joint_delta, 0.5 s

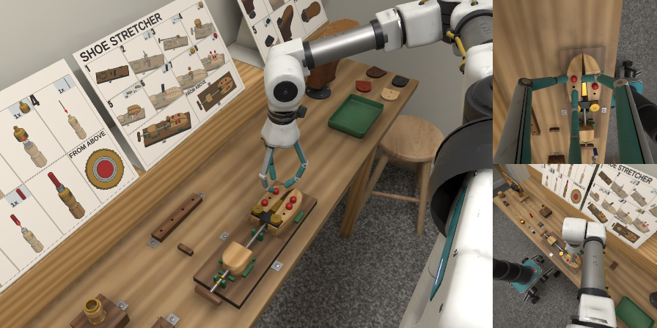R joints 76 79 -97 108 -100 71 69, 393 -382 88, 0 -1 -100, -78 62 0, 31, tips 0 -22 199, 19 11 199, -19 11 199. Torso joints 422. Base. Camera 105 273 835, 36 -63 -69, -87 -50 0

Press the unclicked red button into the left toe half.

R515511514515511528499514t500491500i508505500m492505500 B500500500
